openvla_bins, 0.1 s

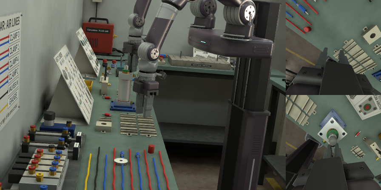R -50 -124 2104, -9 97 23, -85 -20 49, 12. L 2 63 1653, -9 97 23, -57 -24 79, 39. Base. Camera 543, 9 -97 -22

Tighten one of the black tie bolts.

129 128 127 124 172 138 0 128 128 128 128 128 128 105 128 128 128
